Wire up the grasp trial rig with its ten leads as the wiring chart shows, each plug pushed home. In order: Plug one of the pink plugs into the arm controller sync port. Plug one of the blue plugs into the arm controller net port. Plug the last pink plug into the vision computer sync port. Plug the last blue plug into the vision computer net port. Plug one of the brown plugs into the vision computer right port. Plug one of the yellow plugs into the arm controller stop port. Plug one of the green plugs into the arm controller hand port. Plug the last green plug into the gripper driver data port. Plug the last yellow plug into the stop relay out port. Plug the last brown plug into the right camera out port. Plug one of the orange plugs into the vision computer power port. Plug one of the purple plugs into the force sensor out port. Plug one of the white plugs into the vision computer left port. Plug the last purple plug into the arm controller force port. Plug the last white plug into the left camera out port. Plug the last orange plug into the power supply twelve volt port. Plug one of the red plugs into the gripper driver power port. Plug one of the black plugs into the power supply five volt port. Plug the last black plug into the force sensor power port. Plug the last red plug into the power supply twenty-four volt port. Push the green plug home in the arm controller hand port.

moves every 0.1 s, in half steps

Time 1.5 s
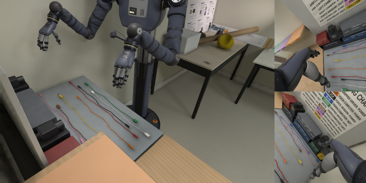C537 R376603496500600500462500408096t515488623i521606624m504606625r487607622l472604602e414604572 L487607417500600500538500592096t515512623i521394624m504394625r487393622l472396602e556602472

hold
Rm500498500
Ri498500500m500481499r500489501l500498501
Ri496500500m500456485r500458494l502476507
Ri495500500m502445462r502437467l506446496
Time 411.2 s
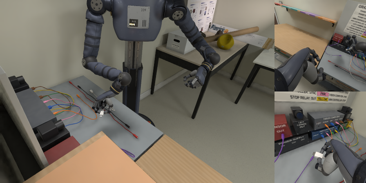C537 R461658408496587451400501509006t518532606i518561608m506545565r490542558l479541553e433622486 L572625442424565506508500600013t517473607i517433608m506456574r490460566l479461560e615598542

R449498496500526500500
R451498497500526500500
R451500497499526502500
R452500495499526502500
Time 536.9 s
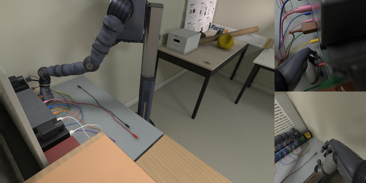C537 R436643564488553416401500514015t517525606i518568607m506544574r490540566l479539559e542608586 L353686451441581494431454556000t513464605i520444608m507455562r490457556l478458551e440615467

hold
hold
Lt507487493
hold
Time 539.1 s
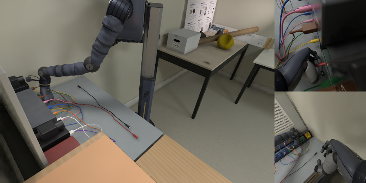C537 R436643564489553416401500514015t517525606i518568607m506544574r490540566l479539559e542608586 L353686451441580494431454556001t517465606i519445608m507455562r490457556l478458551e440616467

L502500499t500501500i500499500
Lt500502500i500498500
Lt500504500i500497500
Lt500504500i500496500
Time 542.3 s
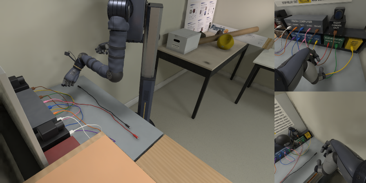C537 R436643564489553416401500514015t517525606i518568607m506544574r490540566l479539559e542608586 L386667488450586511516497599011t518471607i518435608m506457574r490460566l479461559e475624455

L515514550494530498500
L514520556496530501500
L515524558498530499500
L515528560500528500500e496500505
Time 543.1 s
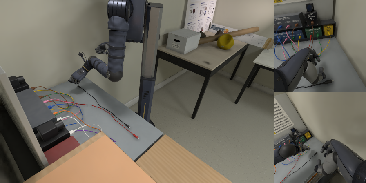C537 R436643564489553416401500514015t517525606i518568607m506544574r490540566l479539559e542608586 L392677514458587528556500583011t518471607i518435608m506457574r490460566l479461559e474625458

L515542550502516501500e493502519
L512548541501510502500
L506548522
L503542511502502501500
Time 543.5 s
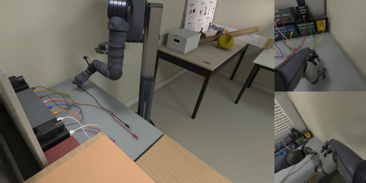C537 R436643564489553416401500514015t517525606i518568607m506544574r490540566l479539559e542608586 L395687522460586531562501578011t518471607i518435608m506457574r490460566l479461559e473625463

L501532502
L502522501
hold
hold
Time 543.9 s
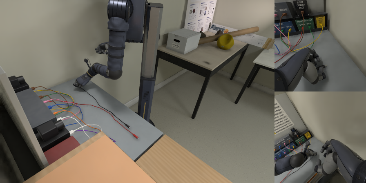C537 R436643564489553416401500514015t517525606i518568607m506544574r490540566l479539559e542608586 L395692523460586532563500578011t518471607i518435608m506457574r490460566l479461559e473625465

hold
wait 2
L501502498
L501508498
L501512498
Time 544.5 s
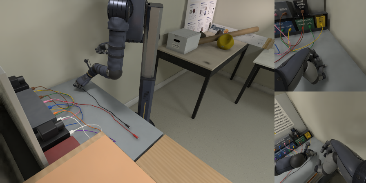C537 R436643564489553416401500514015t517525606i518568607m506544574r490540566l479539559e542608586 L395694523460586532563500578011t518471607i518435608m506457574r490460566l479461559e473625465

L501510498
L502510501
L502512501
L500512500
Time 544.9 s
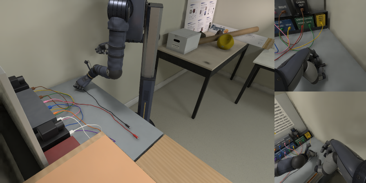C537 R436643564489553416401500514015t517525606i518568607m506544574r490540566l479539559e542608586 L396696523460586532563500578011t518471607i518435608m506457574r490460566l479461559e473625466

L500512500
L500510500
L500508500
hold
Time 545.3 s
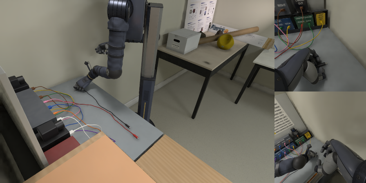C537 R436643564489553416401500514015t517525606i518568607m506544574r490540566l479539559e542608586 L395698523460586532563500578011t518471607i518435608m506457574r490460566l479461559e473625466

L501504498
hold
L500504500
hold
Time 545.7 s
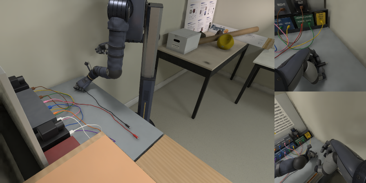C537 R436643564489553416401500514015t517525606i518568607m506544574r490540566l479539559e542608586 L396699522460586532563500578011t518471607i518435608m506457574r490460566l479461559e473625467

L500502500
L500504500
hold
L502502501
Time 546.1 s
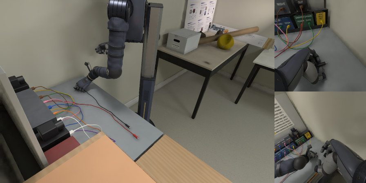C537 R436643564489553416401500514015t517525606i518568607m506544574r490540566l479539559e542608586 L395699522460586532563500578011t518471607i518435608m506457574r490460566l479461559e472625467

L502504501e494500498
L502506501i499501500
L500500500t499500500i499501500
hold
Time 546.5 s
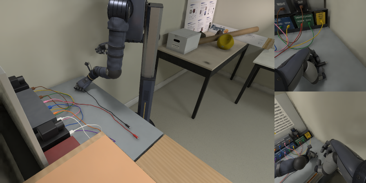C537 R436643564489553416401500514015t517525606i518568607m506544574r490540566l479539559e542608586 L396699523460586532563500578010t518471606i517435608m506457574r490460566l479461559e472625467

hold
Li500500499
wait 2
L501500498
Li500500501
Lt500495500i500504501
L500502500
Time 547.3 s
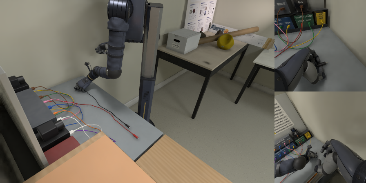C537 R436643564489553416401500514015t517525606i518568607m506544574r490540566l479539559e542608586 L396699522460586532563500578007t517469606i518437608m506457574r490460566l479461559e472625466

Li501505500
Li501505500
Lt500499500i501505500
Lt500499500i500505500
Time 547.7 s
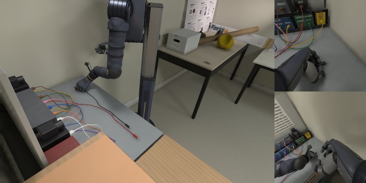C537 R436643564489553416401500514015t517525606i518568607m506544574r490540566l479539559e542608586 L396699522460586532563500578002t518466606i519442608m506457574r490460566l479461559e472625466

Lt500501500i500502499
Lt500497498i500504497m500500498r500499498l500500498
Lt500495498i501505497m500500497r500500497
Lt500496498i501504498m500500497r500500497l500500497
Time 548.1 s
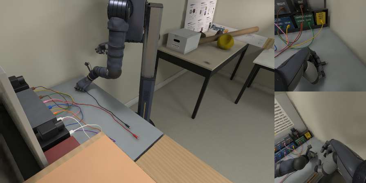C537 R436643564489553416401500514015t517525606i518568607m506544574r490540566l479539559e542608586 L396700523460586532563500578001t518466606i519444607m507457572r490460564l479461558e472625467

Lt500498500i500503500m500500497r500500497
L500496500i500502500m500500497r500500497l500500498
L502490499m500500497r500499498l500499498
L503480497500498500500
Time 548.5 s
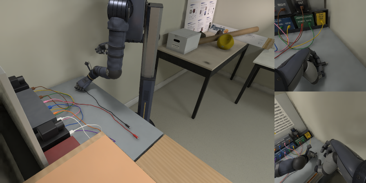C537 R436643564489553416401500514015t517525606i518568607m506544574r490540566l479539559e542608586 L396698522460586532562500578001t518466607i518443608m507457568r490459561l479460555e472625466

L504470493t500498499
L510462486500498500500
L519460476498496499500
L525458468498494499500
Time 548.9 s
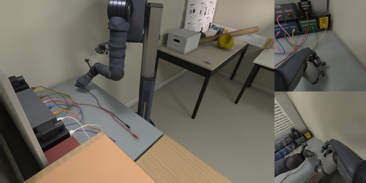C537 R436643564489553416401500513015t517525606i518568607m506544574r490540566l479539559e542608586 L399690518460586530560500580001t518466606i518443608m507457568r490459560l479460554e476625461

L528460464500494500500
L530462465500494500500i501503498r500499499e526492459
L530462465500494500500t501497498i501504498m500499498l500500499
L529462462500494500500t501496498r500499498
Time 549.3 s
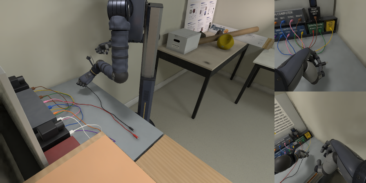C537 R436643564489553416401500513015t517525606i518568607m506544574r490540566l479539559e542608586 L406681510458586529557500582001t518466606i519444608m507456567r490458560l479460554e482624453

L530464460500492500500i501504498m500500497r499499498l500499498
L530464460498492499500t500496498m500500497r499499497
L528466460498492499500t500495498i501505498l500499498
L528470458500492500500m500499498e522484465
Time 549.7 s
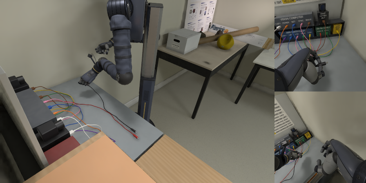C537 R436643564489553416401500513015t517525606i518568607m506544574r490540566l479539559e542608586 L412673501457587526552500586001t518466606i519444608m507456564r490457557l478458552e489621445

L529474454500490500500t500496499
L530480450500486500500t501498499i500503498m500500501
L528486450500484500500m500501503r500501502l501501501
L528490450498484499500i500502499l501501502
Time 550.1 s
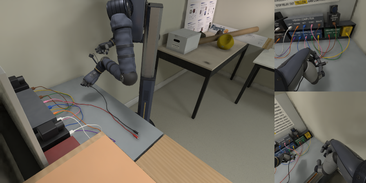C537 R436643564489553416401500513015t517525606i518568607m506544574r490540566l479539559e542608586 L419669490455587521543500590001t518466606i519444608m507456565r490458558l478459552e495617438

L529492448500484500500m500500503r500501503l501501503e521480470
L529494448500484500500
L525496447500484500500
L525496447500484500500
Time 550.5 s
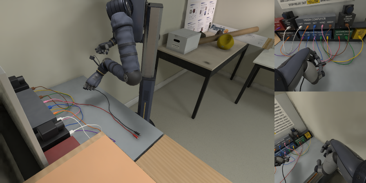C537 R436643564489553416401500513015t517525606i518568607m506544574r490540566l479539559e542608586 L425668478453587516531500595001t518466606i519444608m507456567r490459560l479460554e501612432

L527494447500484500500
L527494447498484499500
L525494447498484499500e516476473
L525492447500482500500
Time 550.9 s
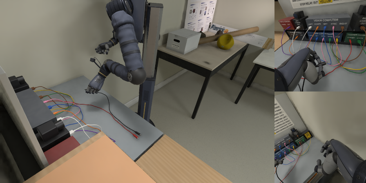C537 R436643564489553416401500514015t517525606i518568607m506544574r490540566l479539559e542608586 L430666466451587510520500598001t518466606i519444608m507456567r490459560l479460554e505607426

L527494445500482500500
L527494445500484500500
L529494446500484500500
L529494448500484500500e532472488
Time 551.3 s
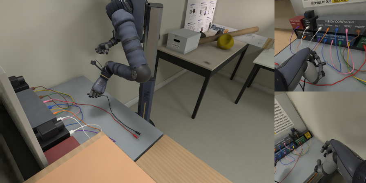C537 R436643564489553416401500513015t517525606i518568607m506544574r490540566l479539559e542608586 L437665454451587504507499600001t518466606i519444608m507456567r490459560l479460554e510600421

L527494447498484499500
L527496447498482499500
L529496448499482502500
L528498450501484502500
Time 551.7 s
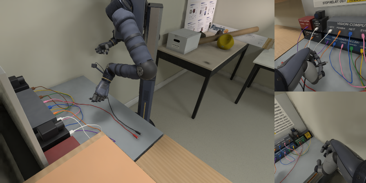C537 R436643564489553416401500513015t517525606i518568607m506544574r490540566l479539559e542608586 L443664442450586497494500600001t518466606i519444608m507456567r490459560l479460554e516593418

L528500452502484501500e530470498
L528500450502482501500e547476517
L530498450502482501500e559480528
L530498450502482501500e558482537
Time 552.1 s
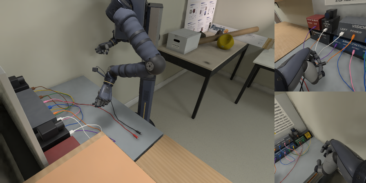C537 R436643564489553416401500513015t517525606i518568607m506544574r490540566l479539559e542608586 L449664431450586493481497598001t518466606i519444608m507456567r490459560l479460554e526587420

L530498450502482501500e557484543
L530500450502482501500e553486548
L532502451502482501500e550490553
L533502449502482501500e545494556
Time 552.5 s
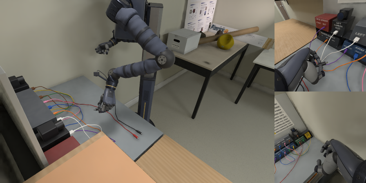C537 R436643564489553416401500513015t517525606i518568607m506544574r490540566l479539559e542608586 L456664420451586488468495595001t518466606i519444608m507456567r490459560l479460554e537584430

L531502448501480502500e539500556
L528500450503482503500e530504556
L529500448504482501500e526506555
L531502446502482501500e519510553
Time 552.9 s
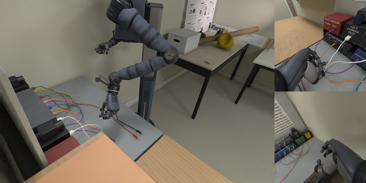C537 R436643564489553416401500514015t517525606i518568607m506544574r490540566l479539559e542608586 L463664408452586483455493589001t518466606i519444608m507456567r490459560l479460554e545584442

L531502448502482501500e511506536
L529502448503482503500
L529506446505484504500e502500507
L529508446505484504500e501506511
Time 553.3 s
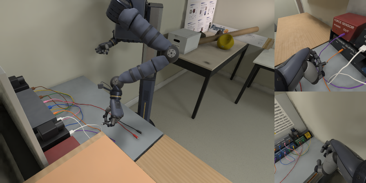C537 R436643564489553416401500514015t517525606i518568607m506544574r490540566l479539559e542608586 L470666396453586480445489582001t518466606i519444608m507456567r490459560l479460554e546585446

L527510447507486504500
L525514447509488506500e498498491
L525518445510490509500e496504499
L525518445512490509500e496506499
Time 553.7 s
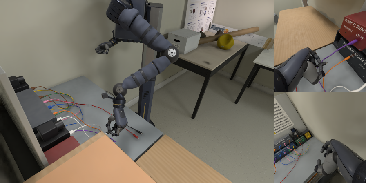C537 R436643564489553416401500513015t517525606i518568607m506544574r490540566l479539559e542608586 L475669385450585482438480576001t518466606i519444608m507456567r490459560l479460554e546585446

L525518447512490509500t499497499i500504498e493508496
L523518446510492509500e490508491
L523520446510492509500e488512492
L519522447512490509500r500500499l500500499e482522491
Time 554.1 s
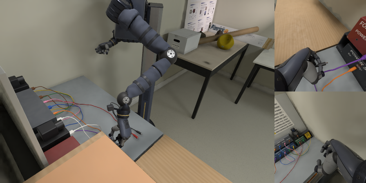C537 R436643564489553416401500513015t517525606i518568607m506544574r490540566l479539559e542608586 L480673373444582486435468570001t517466606i519444608m507456567r490459560l479460554e544587444

L510526447514490510500t501496499i501504498m500500499e475528487
L500528446514492510500t501495498m500500498r500499498e466526474
L485528448514494508500i501505497m500500497r500499498l500499498
L473528455515494506500r500499498
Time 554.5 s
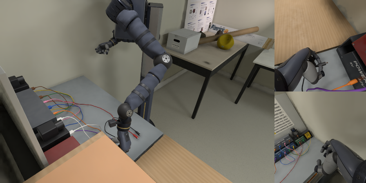C537 R436643564489553416401500513015t517525606i518568607m506544574r490540566l479539559e542608586 L478679362439579491435456562001t517466607i519444608m507456565r490458558l478459553e537592438

L463526461513496506500m500499498r500499498
L457524469511496505500l500499499
L450524478509496505500
L448520486508498502500
